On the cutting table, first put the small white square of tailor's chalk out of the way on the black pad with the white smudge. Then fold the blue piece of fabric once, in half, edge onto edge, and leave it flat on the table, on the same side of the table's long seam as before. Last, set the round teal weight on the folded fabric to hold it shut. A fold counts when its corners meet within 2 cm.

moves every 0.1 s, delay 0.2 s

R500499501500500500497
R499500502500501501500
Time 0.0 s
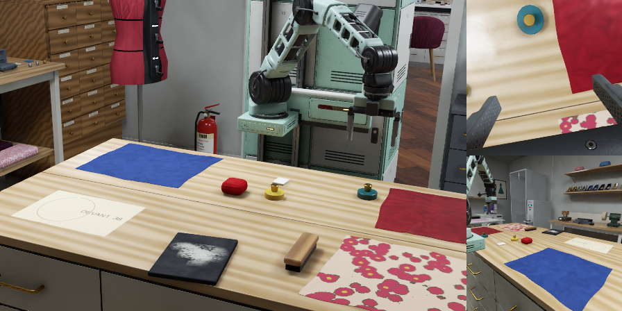C518 R597624681500600500592500460110e560540754

R497501504500503501495
R492504507499507502500
R487506511498511504497
R484508515498514505500
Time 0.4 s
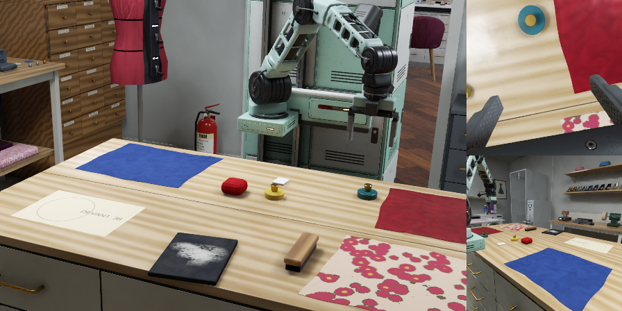C518 R596625682499600500591501458105e560540754

R482509517498517506497
R480510517498518506500
R481510517498518506500
R480510517499518506500
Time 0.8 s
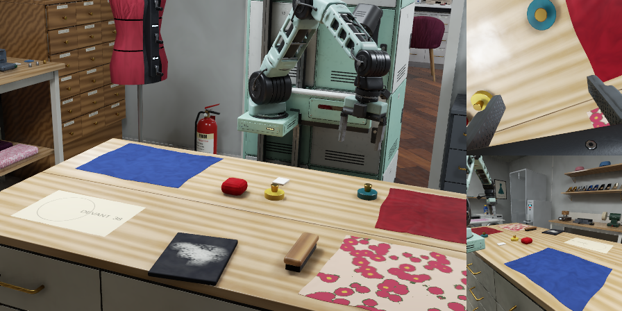C518 R589629688491600498579506439099e560537759

R481511517499517507495
R480510518498517507500
R481510519498518506497
R480510518498518506500
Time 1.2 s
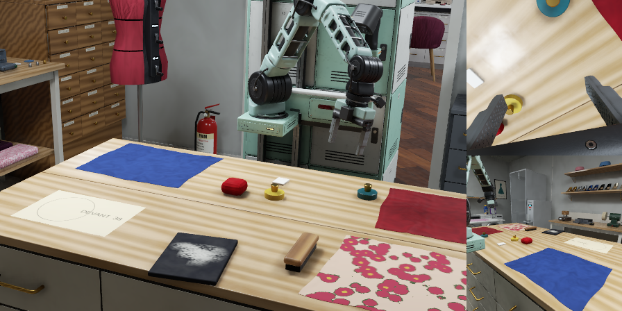C518 R580634694482598499561510421094e562535763

R480510517498518506500
R481510518498517507500
R480510518498517507495
R481510518498518506500
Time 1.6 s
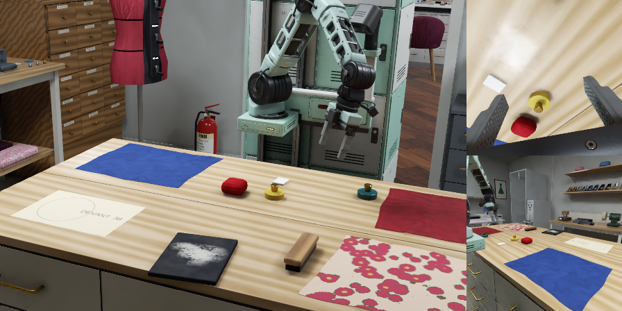C518 R571638701474597501537511408091e563533766

R480510518498518506497
R481510519499517506500
R481510519499518506500
R481510518498518506500
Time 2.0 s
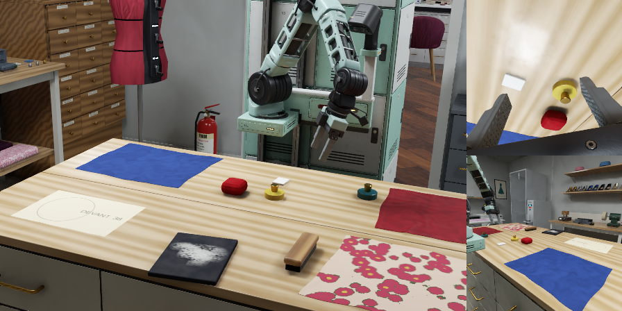C518 R563643708466594506512511401083e565533768

R481510518498518507495
R481510519498518507500
R482510519498517506500
R482510519498517506500
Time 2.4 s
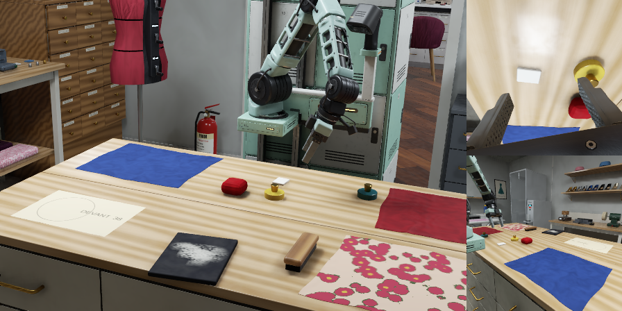C518 R555647715460591513484508402078e567534768

R481511519499517506500
R482514518499515505500
R483519517499512504497
R484525515499508503497
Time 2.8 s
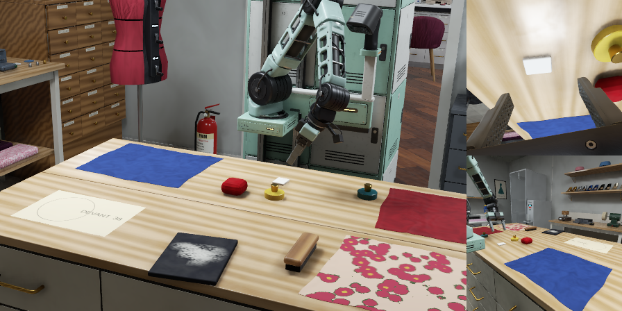C518 R547652723457588521461503408078e569536767

R486529513499504502497
R490525510
R494518507500501500500
R497510503
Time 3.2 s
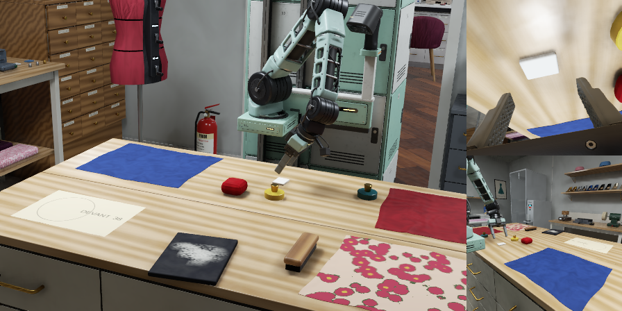C518 R540663728456587524451500413075e572540762

hold
R500500501
hold
hold
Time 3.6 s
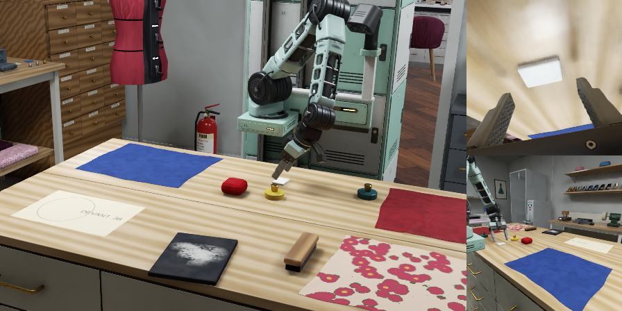C518 R539666729456587525451500413075e573543759

hold
hold
R501499501
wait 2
R500499501500500500492
R501500500
R501503500
R502505499500499500500
R502505499
R502505499
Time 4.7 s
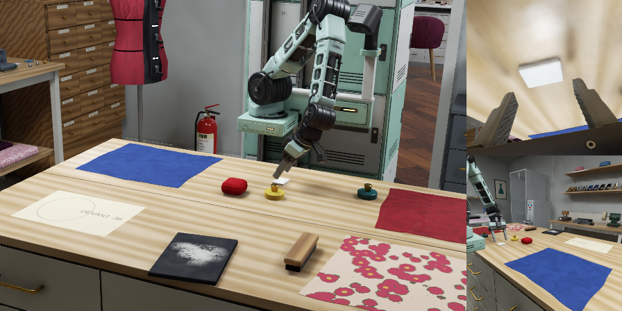C518 R539667729457587525451500413067e574543758

R501505500
R501505500
R500505500
R500506501
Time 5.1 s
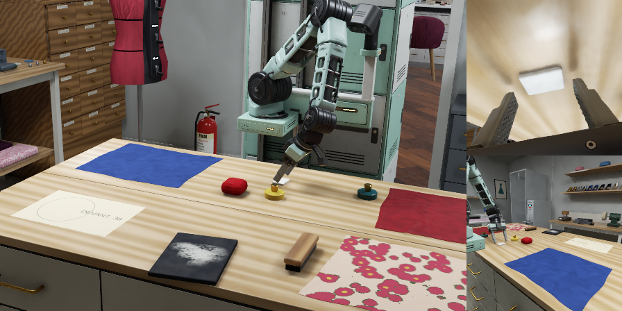C518 R540669729456587524452500412067e575545757

R500506501
R501505501
R501505500
R500505500
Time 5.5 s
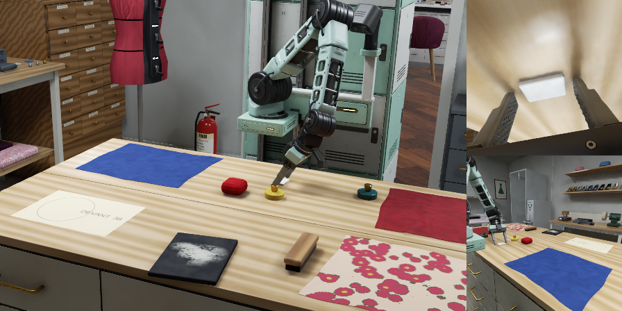C518 R539672729456587524452500412067e576547755

R500499501
hold
hold
hold
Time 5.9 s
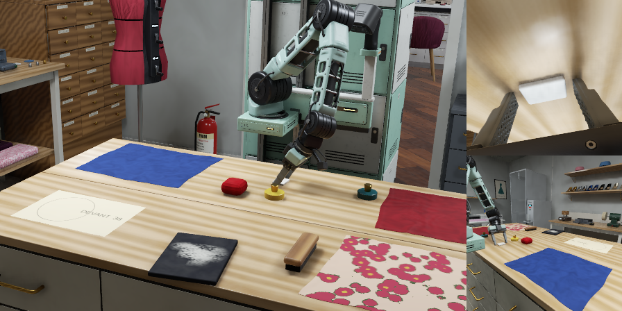C518 R540672729456587524452500412067e576547755

hold
hold
R501500500500500500497
hold
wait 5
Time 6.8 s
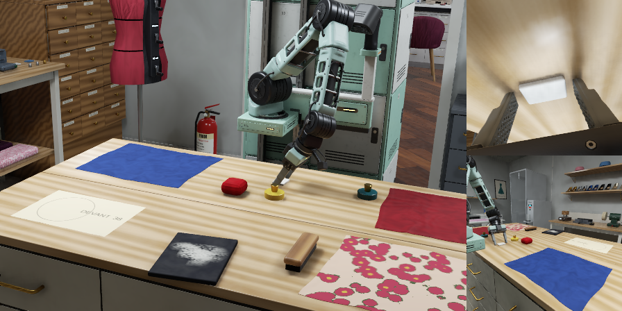C518 R540672729456587524452500413067e576547755

R500499501500500500497
hold
R500499501500500500497
hold
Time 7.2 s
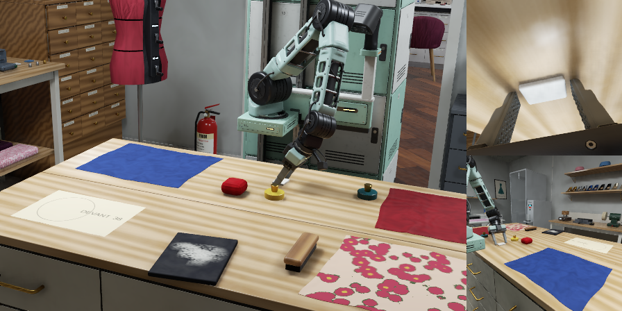C518 R540672729456587524452500413061e576547755

R500500500500500500497
hold
R501500501500500500497
hold
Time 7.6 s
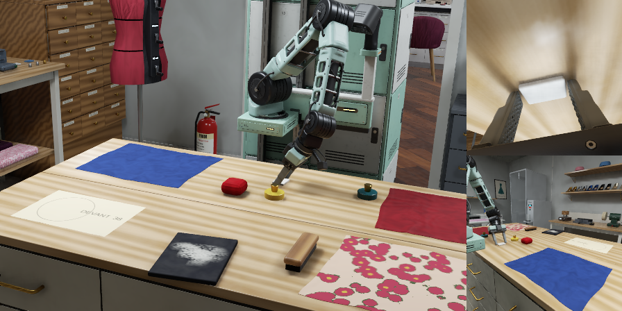C518 R539672729456587524452500413055e576547755

R501499501500500500497
hold
R500499500500500500497
hold
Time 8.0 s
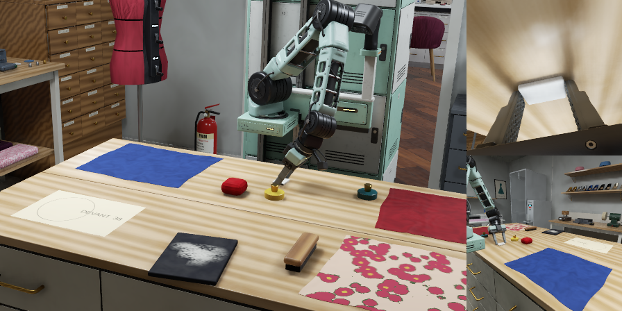C518 R540672729456587524451500413050e576547755

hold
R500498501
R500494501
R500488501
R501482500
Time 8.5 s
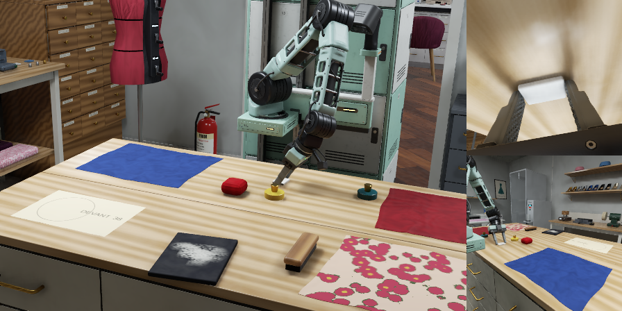C518 R540672729456586524451500413049e576547755

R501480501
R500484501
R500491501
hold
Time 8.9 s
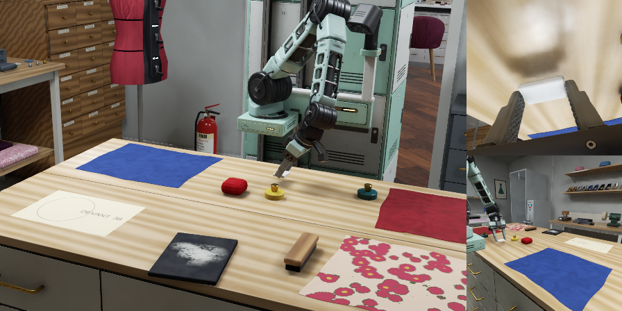C518 R540665729456587524452500413050e574543759

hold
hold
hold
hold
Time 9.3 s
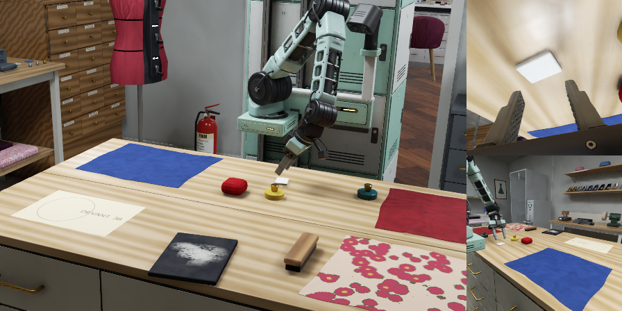C518 R540664729456586524451500413050e573541760

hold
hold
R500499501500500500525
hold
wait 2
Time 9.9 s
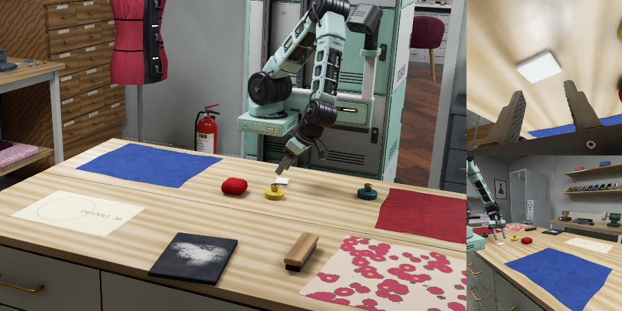C518 R540664729456587524451500413047e573541760

hold
hold
R501500500500499500500
R501501500500497500500
R500503501500494500500
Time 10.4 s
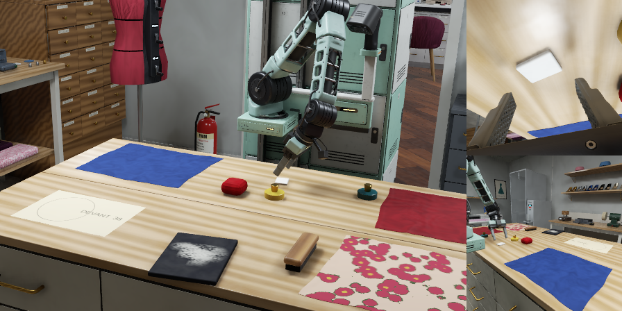C518 R540664729456587524452500413072e573541761

R500506501499490500500
R500508501499486500500
R501509501500485500500
R501509501500486500500
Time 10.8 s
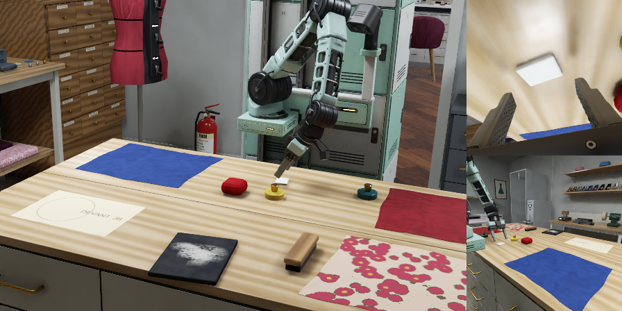C518 R540666729454587519461500408072e574542761

R501510501500490500500
R500511501500494500500
R500509501
R500505500
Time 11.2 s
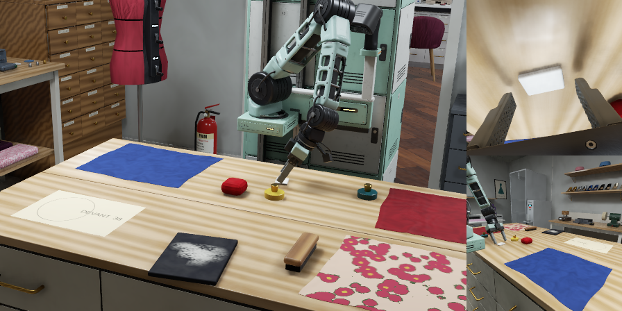C518 R540670729451587511478500402072e578543762

R500502500
hold
hold
R501500501500500500497
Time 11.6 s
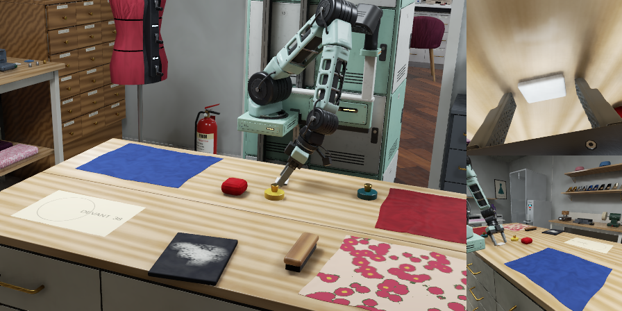C518 R540672729451587511479500402072e579545760

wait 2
R500499500500500500497
hold
R500499501500500500497
hold
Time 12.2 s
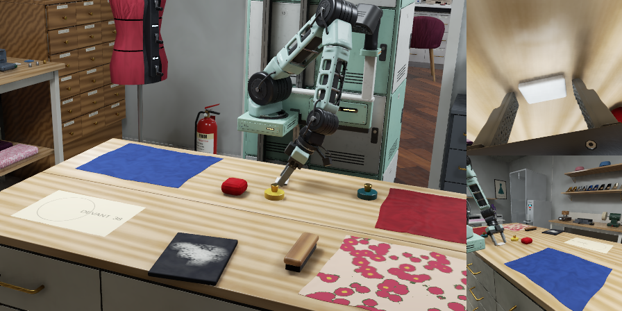C518 R540672729451587511479500402066e579545760

R500499501499500500497
hold
R500500500500500500497
hold
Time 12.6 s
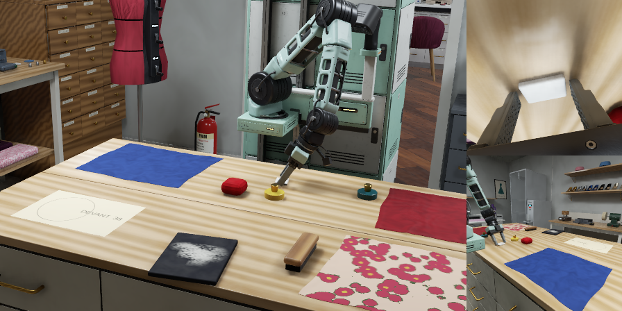C518 R540672729451587510479500402060e579545760

R501500500500500500497
R501499501
R500499501500500500497
hold
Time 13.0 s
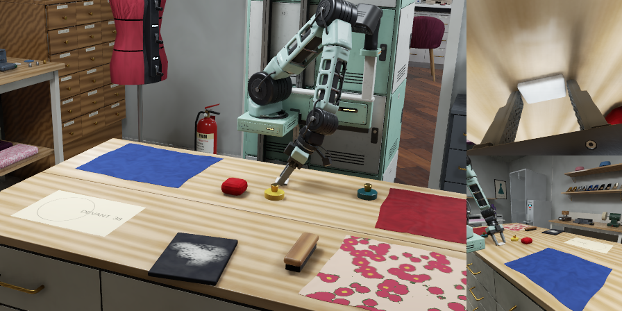C518 R540672729451587510479500402054e579545760

R500500500500500500497
hold
hold
R501499501
